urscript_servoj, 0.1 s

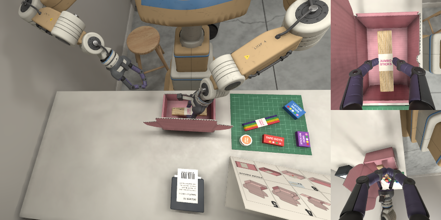R joints 63 59 -64 129 -66 -7 -7, 342 -188 970, 19 52 -83, -94 35 1, 0, tips 0 -4 146, 0 7 147. L joints 84 3 -104 71 -56 5 159, 417 -1 879, 0 -34 -94, -100 -1 0, 26, tips 0 22 145, 0 -21 146. Torso joints 551. Base. Camera 659 20 1573, -33 -16 -93, -8 99 -15
servoj([1.1015, 1.0287, -1.1186, 2.2459, -1.1516, -0.1177, -0.1210]) # right
rq_move(255) # right
set_thumb([0.000, -0.004, 0.146]) # right
set_index([0.000, 0.007, 0.147]) # right
servoj([1.4623, 0.0586, -1.8093, 1.2407, -0.9742, 0.0917, 2.7779]) # left
rq_move(201) # left
set_thumb([0.000, 0.022, 0.145]) # left
set_index([0.000, -0.021, 0.146]) # left
set_torso([0.551])
set_base([0.000, 0.000, 0.0000])

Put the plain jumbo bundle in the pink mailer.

servoj([1.1007, 1.0286, -1.1190, 2.2452, -1.1511, -0.1180, -0.1222]) # right
set_thumb([0.000, 0.007, 0.140]) # right
set_index([0.000, -0.012, 0.138]) # right
servoj([1.3969, 0.0396, -1.8376, 1.1726, -0.9260, 0.0740, 2.7252]) # left
rq_move(231) # left
set_thumb([0.000, 0.007, 0.140]) # left
set_index([0.000, 0.001, 0.137]) # left
set_base([0.000, 0.000, 0.0001])
